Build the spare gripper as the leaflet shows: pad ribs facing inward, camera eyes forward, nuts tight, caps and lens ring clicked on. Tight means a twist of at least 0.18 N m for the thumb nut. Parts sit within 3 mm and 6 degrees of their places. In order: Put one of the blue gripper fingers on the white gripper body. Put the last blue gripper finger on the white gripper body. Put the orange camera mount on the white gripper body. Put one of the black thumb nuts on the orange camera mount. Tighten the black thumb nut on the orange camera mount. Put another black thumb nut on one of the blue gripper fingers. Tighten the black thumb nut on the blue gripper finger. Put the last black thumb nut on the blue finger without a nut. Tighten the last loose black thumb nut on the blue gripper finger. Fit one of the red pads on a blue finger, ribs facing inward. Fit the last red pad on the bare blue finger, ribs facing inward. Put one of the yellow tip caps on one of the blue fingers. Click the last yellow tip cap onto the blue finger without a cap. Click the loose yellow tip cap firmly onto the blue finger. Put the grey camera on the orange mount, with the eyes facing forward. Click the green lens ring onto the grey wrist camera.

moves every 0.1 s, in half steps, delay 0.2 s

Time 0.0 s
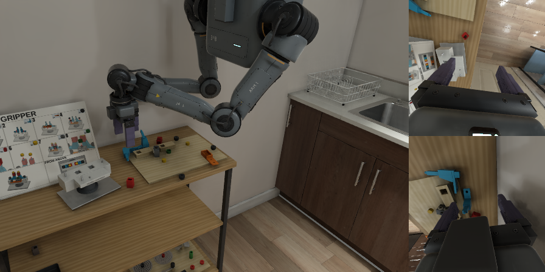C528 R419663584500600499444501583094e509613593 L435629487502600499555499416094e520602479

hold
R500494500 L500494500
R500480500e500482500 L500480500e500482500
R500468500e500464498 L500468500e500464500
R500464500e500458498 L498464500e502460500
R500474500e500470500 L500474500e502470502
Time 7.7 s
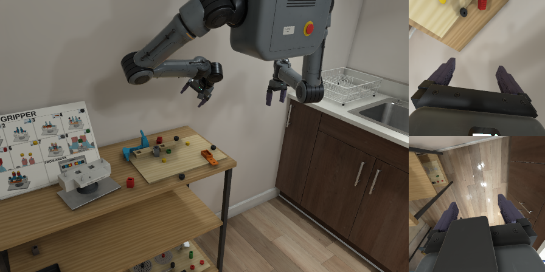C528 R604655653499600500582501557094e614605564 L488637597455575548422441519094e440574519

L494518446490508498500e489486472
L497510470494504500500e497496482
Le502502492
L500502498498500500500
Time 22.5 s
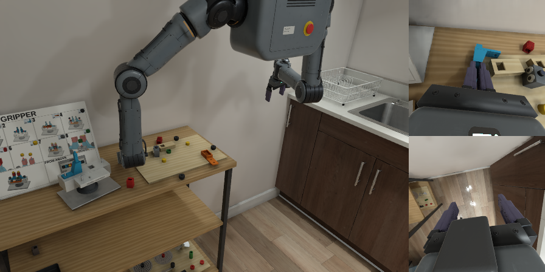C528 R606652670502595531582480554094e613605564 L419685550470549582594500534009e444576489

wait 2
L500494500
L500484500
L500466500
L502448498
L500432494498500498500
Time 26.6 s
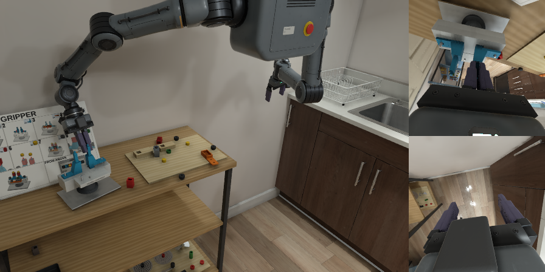C528 R606652670503595531582480554094e613606564 L397653501536587466570499571009e424545506

hold
hold
L500504500500500500515
L500502500
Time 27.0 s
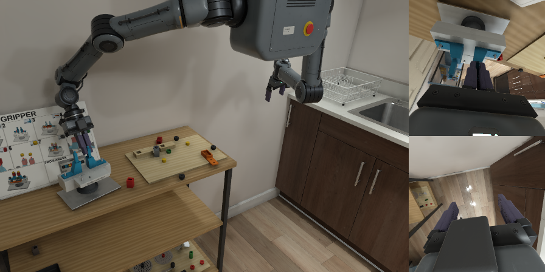C528 R606653670502595531582480554094e613606564 L397653501536587466570499571009e425545507

L498498500
L496492502
L492478506
L490464512
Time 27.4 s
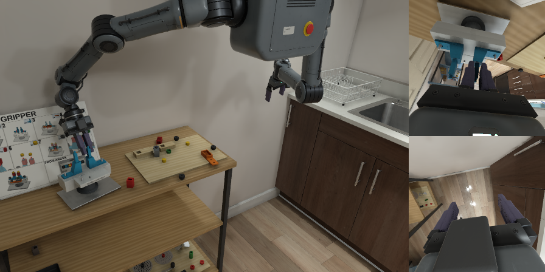C528 R606653670502595531582480554094e613606564 L396653501537586466570499571024e424545507

L499454518500498502500
L515452521500494504540e492450460
L541464524500488508540e494450442
L563480532498482512536
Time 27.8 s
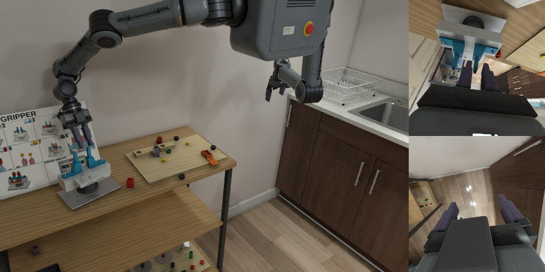C528 R606652670502595531582480554094e613606564 L397643505535587467569500573038e423537502

L582494541499476516500
L590504547501474516500
L592510548501472516500
L592512548501472516500
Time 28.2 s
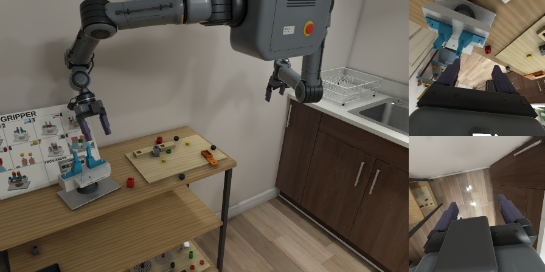C528 R606653670502595531582480554094e613605564 L411641512531591471557507582074e424532488

L594514548501472516500
L598516546501472514500
L596520548503472514500e498508510
L590524547503470514500e495510524
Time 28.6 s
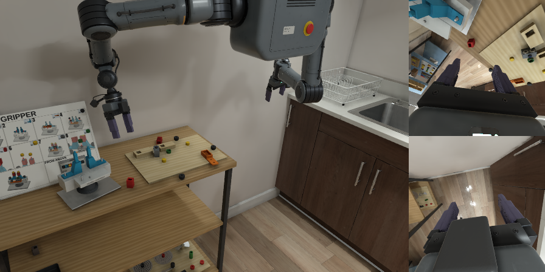C528 R606653670502595531582480554094e613605564 L432644523524594477538513592074e425533485

L588526545503470514500
L590530545503472514500
L592534544504472512500
L592536546504472512500
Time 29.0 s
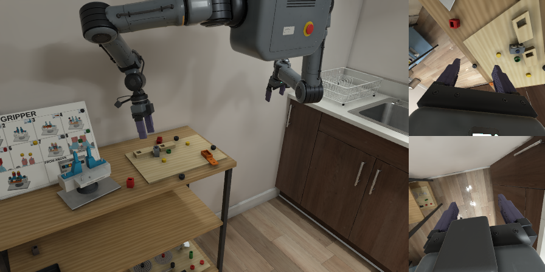C528 R606652670503595531582480554094e613606564 L453649533518597483515514598074e424538493

L590538545504472512500
L590538545504472512500
L588540545506472512500
L586542545506472512500e529560577
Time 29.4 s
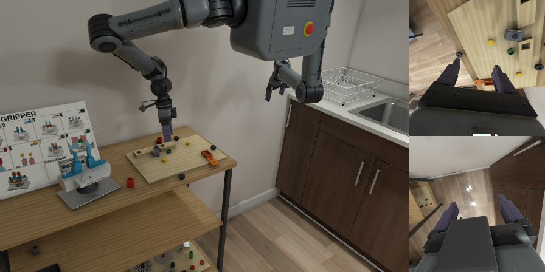C528 R606653670503595531582480554094e613606564 L476659544511599490489511599074e426549507

L584544543506474510500e537560577
L582546543506474508500e545564568
L580546537506474508500e554566562
L575542535506476508500
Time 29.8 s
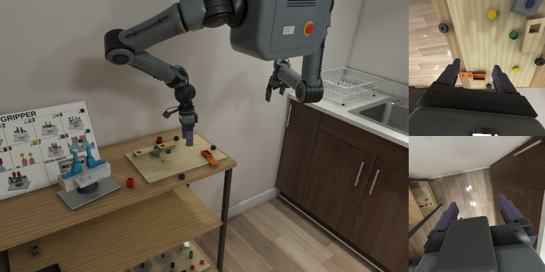C528 R606653670503595531582480554094e613606564 L495669554504600496468505595074e434564524

L561534530506480508500
L545526522504486506500
L525514513502492502500
L508506506
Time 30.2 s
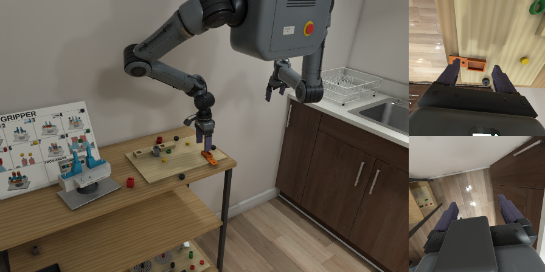C528 R606652670503595531582480554094e613606564 L509677561499600500454499589074e445575533

hold
hold
hold
L500510498
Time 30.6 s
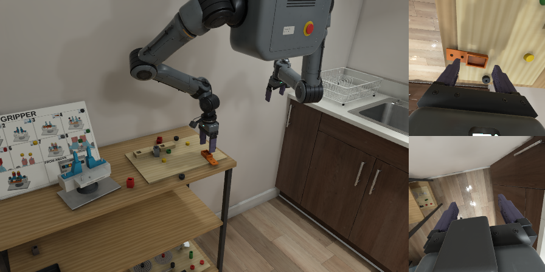C528 R606653670502595531582480554094e613606564 L510678562499600501453499588074e446576534

L498522498500500502500
L498534498
L498538498
L500530500
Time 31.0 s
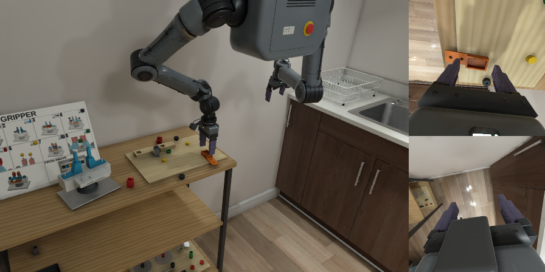C528 R606652670502595531582480554094e613606564 L510682561498600501453498588074e448578534

L500516500
L500506500
hold
hold
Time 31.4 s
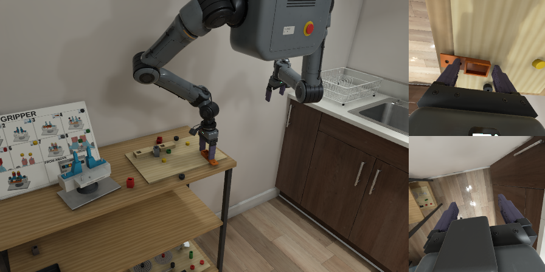C528 R606652670503595531582480554094e613606564 L510687561498600501453498588074e449579533

L502500500500500500460
L500500500500500500460
L500500500500500500460
hold
L500500500500500500460
L500500500500500500490
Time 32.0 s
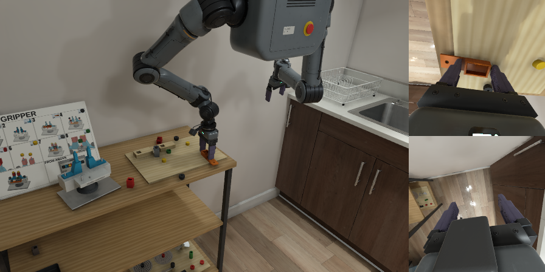C528 R606653670502595531582480554094e613606564 L510687561498600501453498588054e449579533

L500500500500500500490
L500500500500500500490
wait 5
L500494500
L500484500
L492474494500502500500e484484501
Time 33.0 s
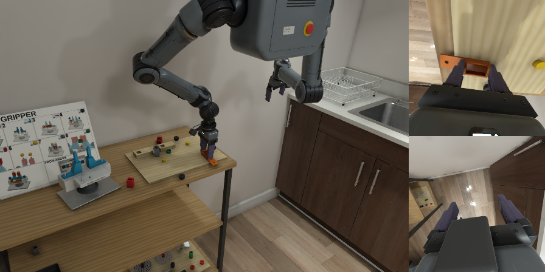C528 R606652670502595531582480554094e613606564 L510686561498600501453498588053e449579533

L479468485500508500500
L459464472500514500500
L442464458500520500500
L428468447500526500500
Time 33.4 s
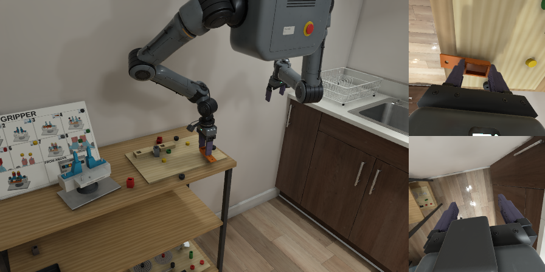C528 R606652670502595531582480554094e613606564 L505679558498600501458498591053e443574530

L420474441498530500500
L415478437498532500500e449432426
L413478437500532498500e457428420
L416476439500530498500e467432411
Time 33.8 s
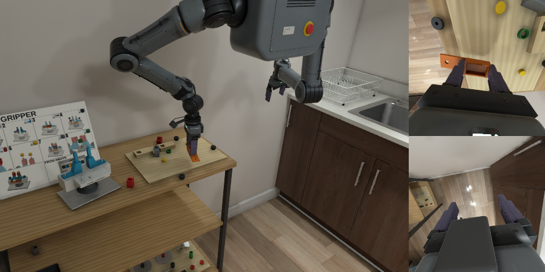C528 R606652670502595531582480554094e613605564 L488673545498600501479499598053e431560516

L418476441500530500500e482444395
L416476441500532500500e492444390
L411476437500532500500e498438400
L412478439500532500500e506442408
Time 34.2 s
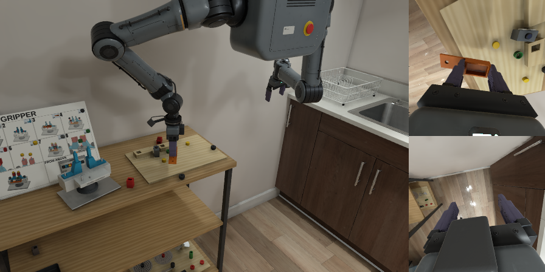C528 R606652670502595531582480554094e613605564 L468668531499600501503499600053e426546493

L418480439500530500500e518454409
L420480439500530502500
L418480441500532502500
L416478443500532500500
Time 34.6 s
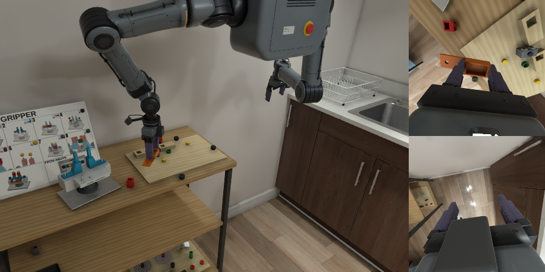C528 R606653670502595531582480554094e613605564 L449663517499600501527499596053e429535473

L416476441500532500500
L416476439500532500500
L416476439500530500500
L416478441500530500500
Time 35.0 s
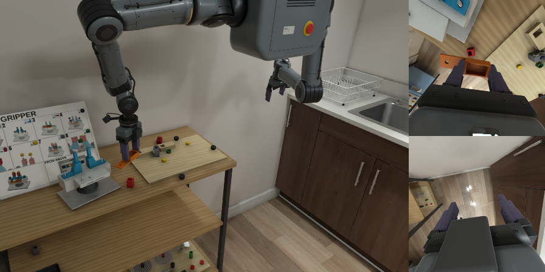C528 R606653670502595531582480554094e613605564 L430658504500600502550499587053e435527461

L420482443500530500500
L436492452498524500500
L453502466498518502500
L473512481500510502500
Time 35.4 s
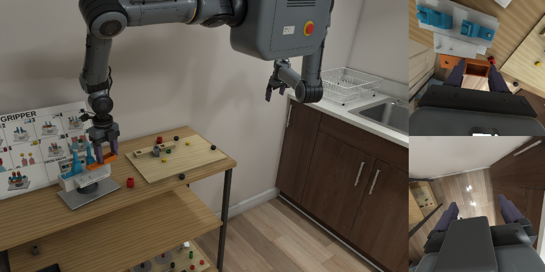C528 R606653670502595531582480554094e613605564 L413654492501600501567499574053e438524457

L488518490500504500500
L496518498500502500500
L498514498
L500508500
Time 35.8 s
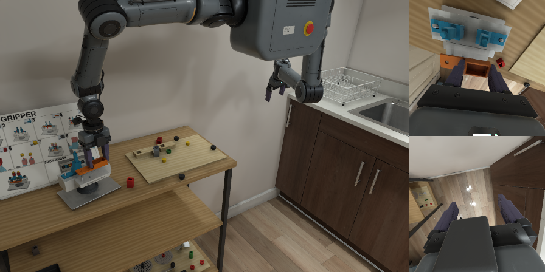C528 R606652670503595531582480554094e613605564 L409658490500600501571499571053e436525459

L500504500
L500502500
hold
hold
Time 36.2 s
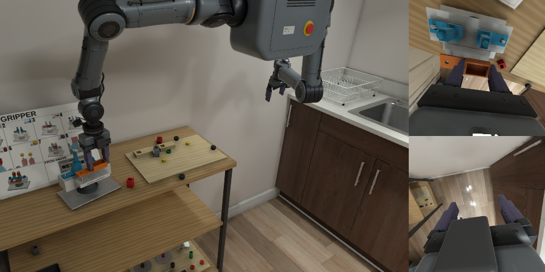C528 R606652670503595531582480554094e613605564 L409659490500600501571499571053e436526459

L500502500
L500504500502500500500
L500510502
L500514502502502502500
L500518502
L500520500
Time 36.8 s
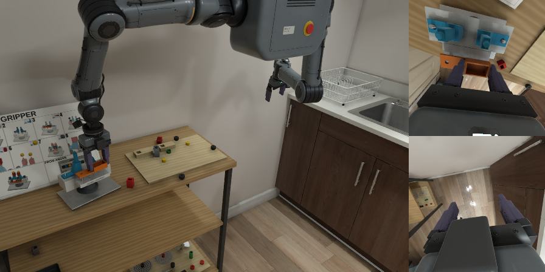C528 R606653670502595531582480554094e613605564 L409660490500600502571498571053e435527460

L500520500
L500516500
L500512502
L500508500
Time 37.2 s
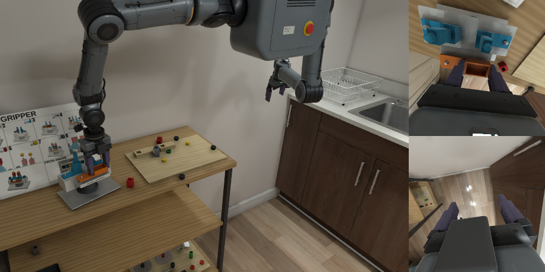C528 R606652670503595531582480554094e613605564 L409665490499600503571498570053e434529463

hold
hold
L500504500500500500515
hold
L500502502
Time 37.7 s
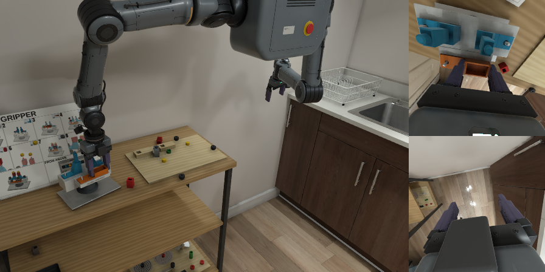C528 R606653670502595531582480554094e613605564 L409665490500600503571499570053e434529463

hold
hold
hold
L502498498
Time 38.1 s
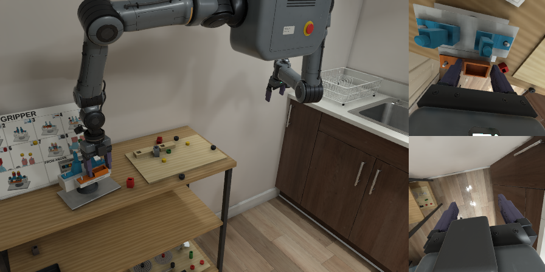C528 R606652670502595531582480554094e613605564 L409666490500600502571499570068e433529464

L502492498
L500482500
L500468502500498500500
L512462510500496500478
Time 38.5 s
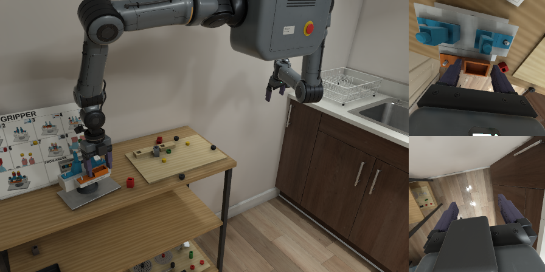C528 R606652670503595531582480554094e613605564 L409664490500600502571499570068e434528462

L527464519500492500500
L545476536500486500500
L562494552500478498500
L574508561500474498500
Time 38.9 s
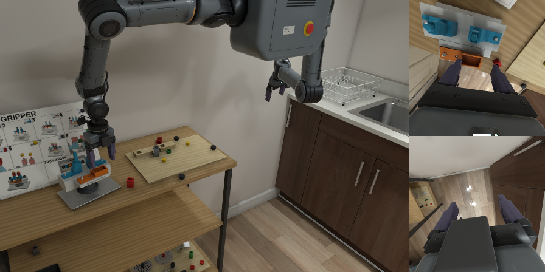C528 R606653670502595531582480554094e613605564 L415656494499600503566499575067e437524458

L577516565500474500500
L579520567500474500500
L581520569500474500500
L583518567500474500500e472532557
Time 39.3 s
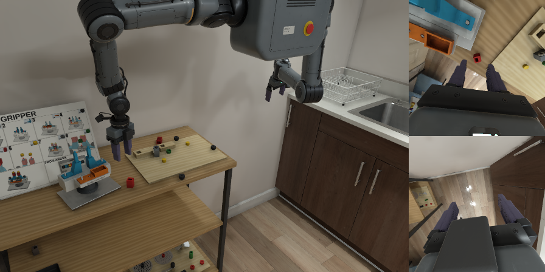C528 R606653670503595531582480554094e613605564 L432659508499600502550498587046e433529464

L585516567500472498500e473534565
L579514567500472500500e477538567
L582518561500474498500e485548573
L581518563500474498500e487548581
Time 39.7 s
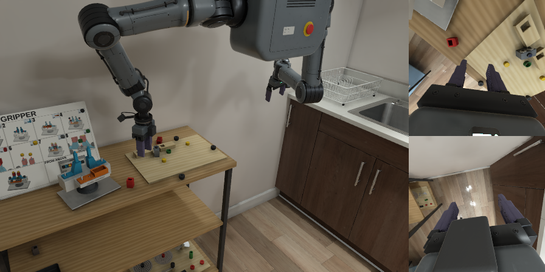C528 R606652670503595531582480554094e613606564 L451663523499600502530498595046e428537478

L579518567500472500500e491552588
L581518567500472500500
L583518565500472500500
L583518565500472500500
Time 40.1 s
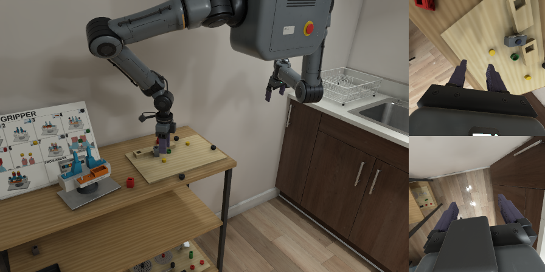C528 R606653670503595531582480554094e613605564 L469667538499600502510498599046e426549497

L583518565500474500500
L581520565500474498500e534556591
L577520565500472498500
L575518567500472500500
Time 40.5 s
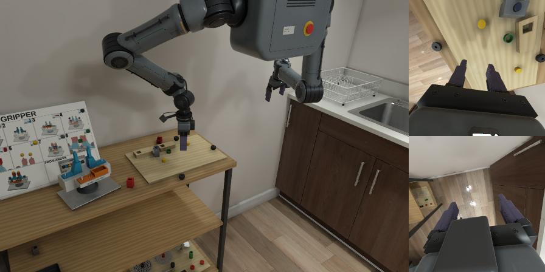C528 R606653670503595531582480554094e613606564 L488672552499600502489498599046e432563517

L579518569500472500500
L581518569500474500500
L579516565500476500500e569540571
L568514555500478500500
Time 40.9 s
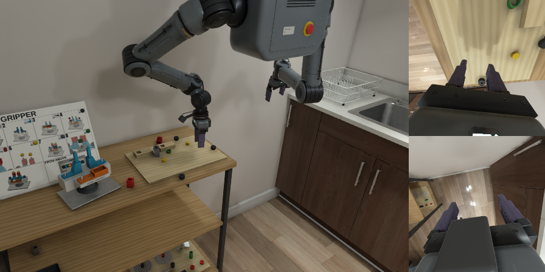C528 R606652670503595531582480554094e613606564 L505676568499600501468498595046e445575534

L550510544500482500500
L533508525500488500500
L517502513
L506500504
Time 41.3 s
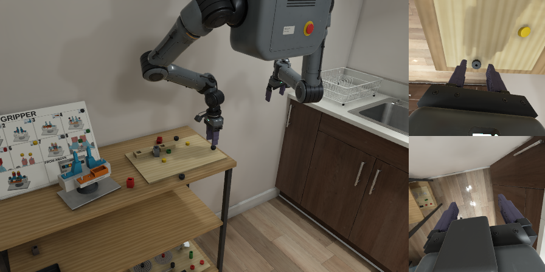C528 R606652670503595531582480554094e613605564 L518678577499600501455499590046e456580543

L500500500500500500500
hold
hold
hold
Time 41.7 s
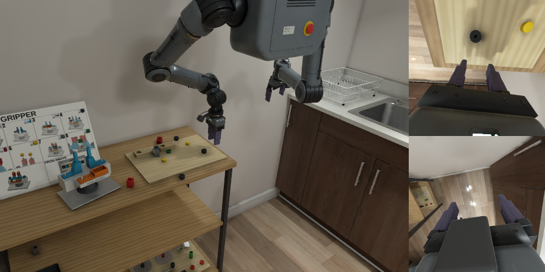C528 R606653670502595531582480554094e613605564 L518678578499600501455498589046e457581544

L498500496500490500500
L496500494500478500500
L490500490500462500500
L483500487500444500500
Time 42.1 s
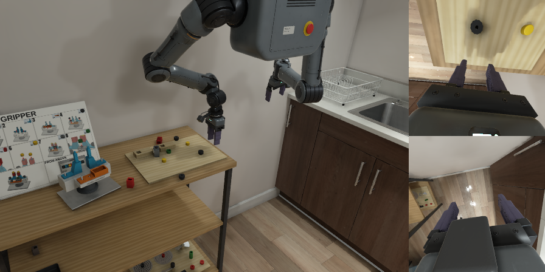C528 R606652670502595531582480554094e613605564 L518678577499600501444499583046e457581542

L481500483500428500500e490512460
L479500481500420500500e490512456
L479500481500416500500e492514452
L477500479500416500500
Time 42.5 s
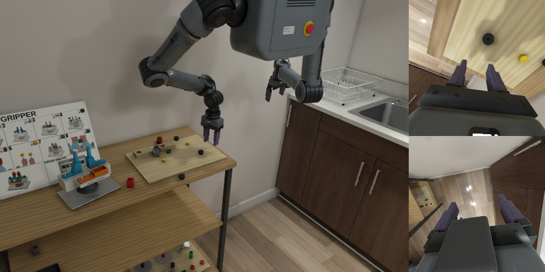C528 R606652670502595531582480554094e613605564 L514678574498600500412499548046e455584533

L477500479500418500500
L477500481500424500500
L483500487500438500500
L488498490500456500500
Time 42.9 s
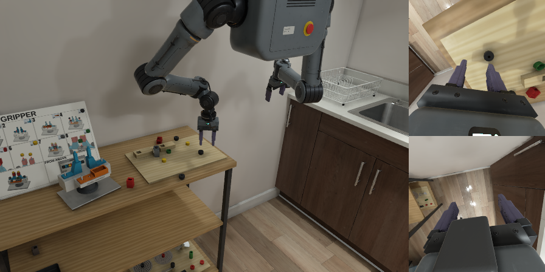C528 R606652670502595531582480554094e613606564 L509678570499600499401499487046e454587522

L494498494500474500500e496500490
L498500498500490500500
L500500502500498500500
L500500500
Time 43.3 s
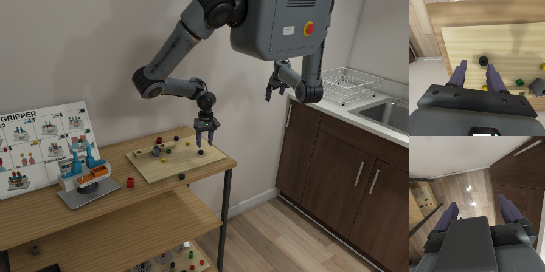C528 R606653670502595531582480554094e613606564 L507678569499600499406499465046e453587519

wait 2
L494500496498498500500
L490504492496496500500
L484516489496494498500
L484526489496494498500
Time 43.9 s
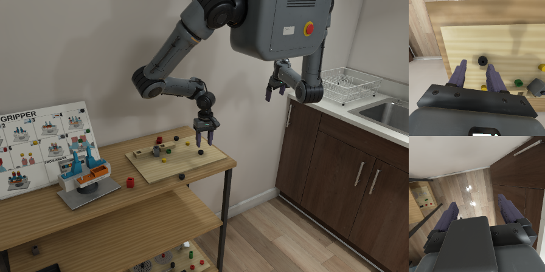C528 R606652670502595531582480554094e613606564 L506678568499600497407498463046e453587519

L488534492
L496534496
L500526496
L500514498
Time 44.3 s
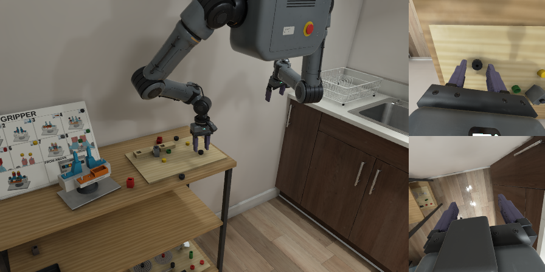C528 R606652670502595531582480554094e613606564 L503685567500600495408498461046e453588517

hold
hold
L500500500500500500460
L500500500500500500460
L500500500500500500460
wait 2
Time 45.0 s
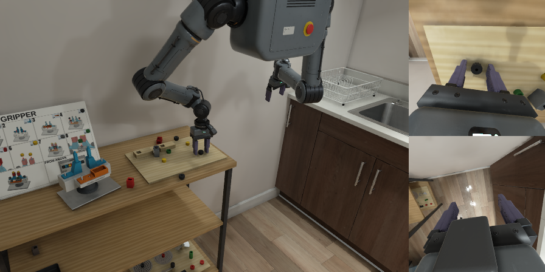C528 R606652670502595531582480554094e613606564 L504687566500600495408498461046e454588516

L500500500500500500462
hold
hold
hold
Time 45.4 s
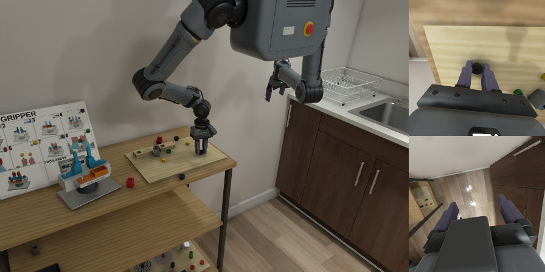C528 R606652670502595531582480554094e613606564 L504687566500600495408498461025e454588516

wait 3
L500494500
L500486500
L498472502
L498456502
L498438498e486486507
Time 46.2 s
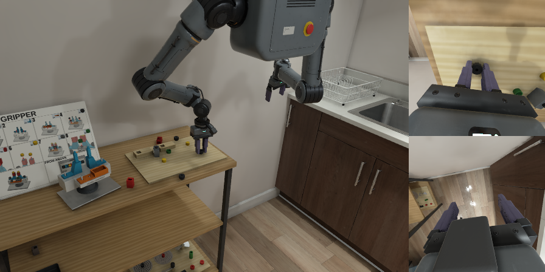C528 R606653670502595531582480554094e613606564 L504685566500600495408498461025e453588516

L494430494498498500500e480480507
L479438485498492500500e472474499
L465450471498488500500e463470479
L446468456500484502500e460466448
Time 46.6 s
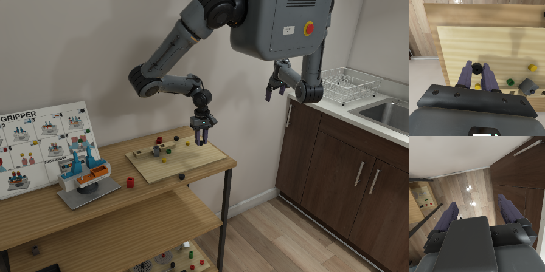C528 R606652670502595531582480554094e613605564 L502671566500600495409498459025e448583516

L434482443500478502500e459458422
L425488435500476500500e459448412
L421490435500476500500
L421490435500476500500
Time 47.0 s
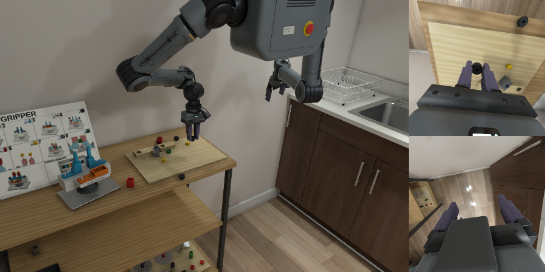C528 R606653670502595531582480554094e613606564 L487664553500600495417497445025e439574501

L419492433502476500500
L421490433502474502500
L423488435502474502500
L423490435502476500500
